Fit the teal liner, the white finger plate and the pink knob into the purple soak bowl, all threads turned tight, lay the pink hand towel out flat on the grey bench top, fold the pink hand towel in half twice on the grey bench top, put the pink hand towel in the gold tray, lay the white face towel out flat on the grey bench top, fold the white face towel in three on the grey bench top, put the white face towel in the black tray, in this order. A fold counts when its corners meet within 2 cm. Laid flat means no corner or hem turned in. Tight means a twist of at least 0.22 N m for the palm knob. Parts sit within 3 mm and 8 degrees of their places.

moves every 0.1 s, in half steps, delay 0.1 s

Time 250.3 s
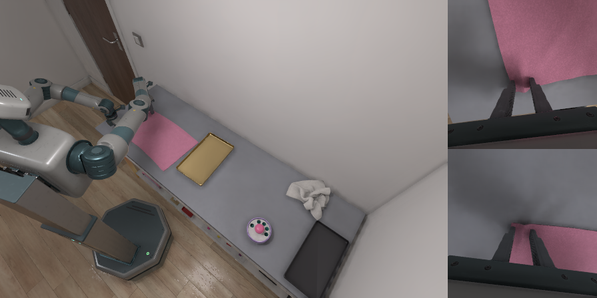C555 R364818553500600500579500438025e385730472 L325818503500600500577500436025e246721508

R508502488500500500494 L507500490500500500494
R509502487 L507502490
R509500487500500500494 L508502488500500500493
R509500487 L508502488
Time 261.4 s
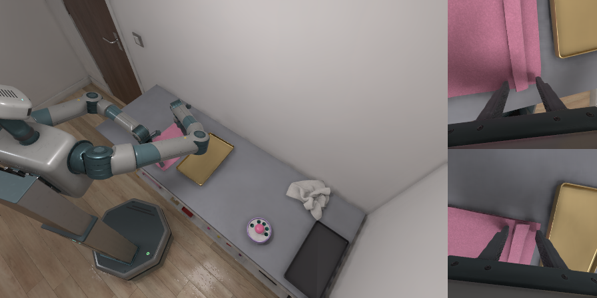C555 R441814488517598486577478440059e464732423 L397814441517597486575478437058e312734493

R494494501490500486496 L494496501491500489497
R497496498491500489500 L496496499491500489500
R501496496492500490496 L499496497491500489496
R509498487495500494500 L510498490
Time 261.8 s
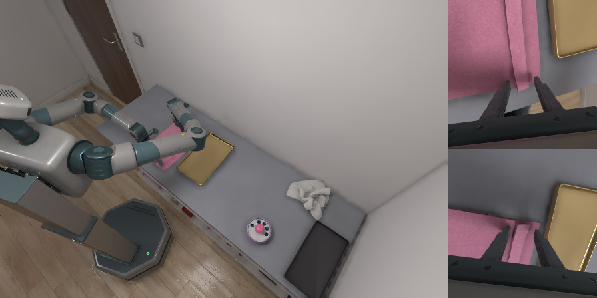C555 R441813489524595480575469442051e461732427 L397813441524595480573469439051e306736495

R519498479 L518498481
R528492473 L525492474
R532486471 L527486472
R528480473503500502500 L527482475503500502500
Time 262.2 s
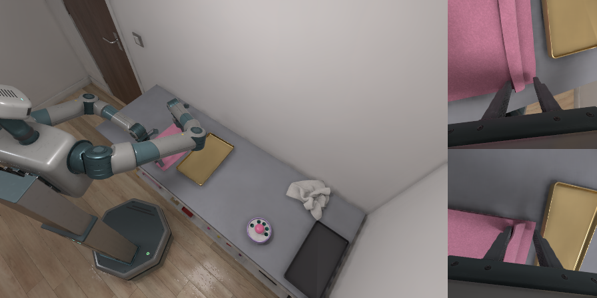C555 R445813485526594479574466442052e464731424 L400813438526594478572466440051e309737493

R525478474504500505503 L527480475505500506503
R525478474507500507500 L527480475509500508500
R525482474508500510496 L525482474509500511497
R524488475509500511500 L524486475509500508500
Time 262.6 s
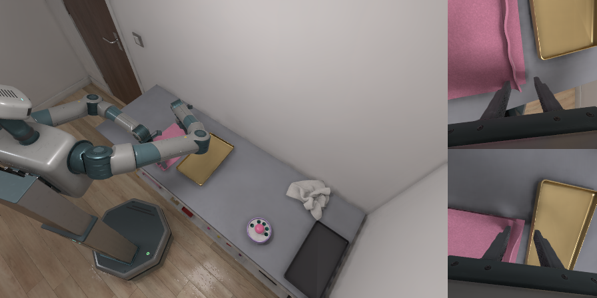C555 R450810481523596481575470441055e469728416 L405810434522596481573471439051e319734489

R522492479508500510500 L523490477509500508500
R517494483507500507500 L517494483507500507500
R511494488505500506500 L512496486505500506500
L505496493
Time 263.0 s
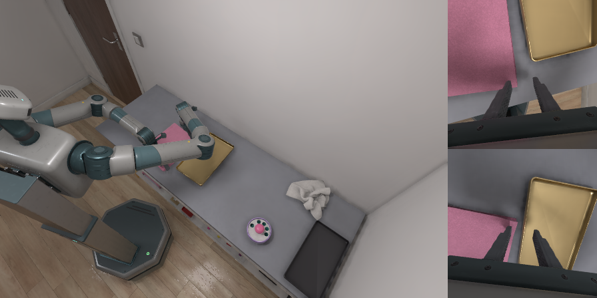C555 R454809477517597486577478440050e473726409 L409808430517598486575478437050e327732484

hold
L498498499
hold
hold
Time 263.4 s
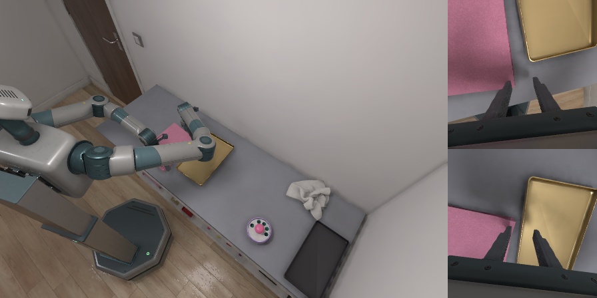C555 R454809477516598487577479440050e473726408 L410808430516598487575479437050e327731483

R492494490502508501500 L490496508501492503504
R485492483505516503505 L480492518504484505500
R477488474508526506500 L465490529504474508500
R470488470510532507500 L456488535505468511500
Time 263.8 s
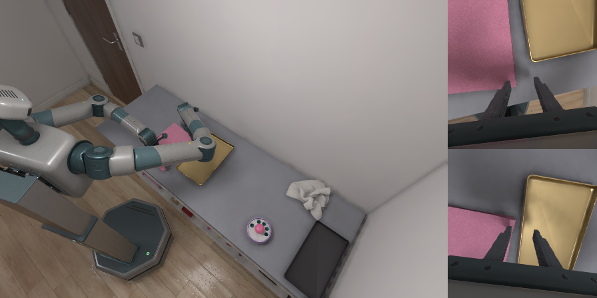C555 R453808475514598488574481435055e474726405 L408808432515598488579481441054e326730485

R463486465512536508500 L451488539505464513500
R462484464512538508500 L449486542507464515500
R463484462512538508500 L449486542507462515500e481480521
R466484464512538508500 L449484542505462513503
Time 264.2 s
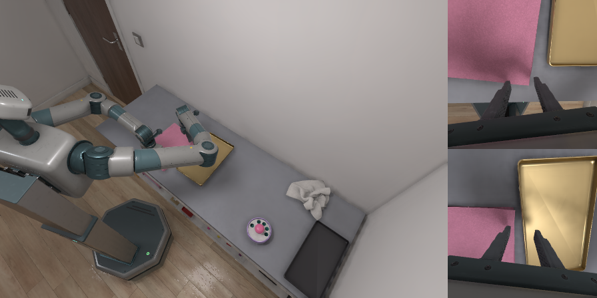C555 R447806470508599492559489420055e477726397 L400806439509599494591489459054e322728489

R466486464512538508505 L448486544505462513500
R465486466512538508503 L448486544505462513500
R461488465508538506500 L445490547505462511500
R456490465507540505500 L444492549503462507500
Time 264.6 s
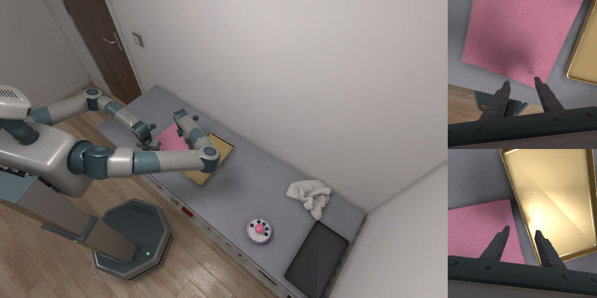C555 R442804464502600499539498408058e479725389 L391804447502600499598498481057e317726493

R452494464503540502500 L442496552502460504500
R450496463502540501500e501502491 L442498555502460501503
R450498463499540502500 L444500556502460501500
R453498463499540502505 L444500556500460500500
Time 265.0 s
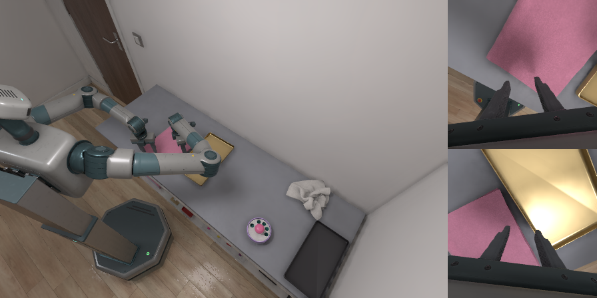C555 R434803458501600501515501401058e479725387 L382803456500600500600500506060e306727499

R455498466499538502500 L447500551500462500500
R458498469500532500500 L452498545500466500500
R465498476500526500500 L461498536499474502500
R472498481500520500500 L469498527499480502500
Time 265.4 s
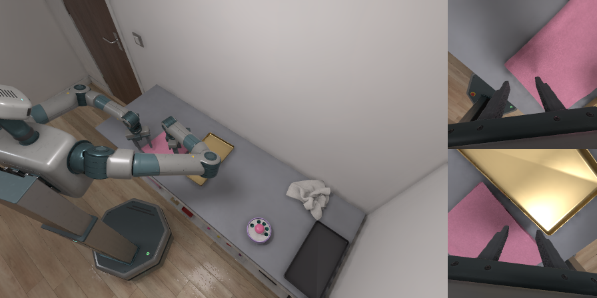C555 R426803452500600501493501400063e479727386 L373803465501600500596499528060e296728502

L480498515
R492498494500506500503
hold
R497498498500500500494
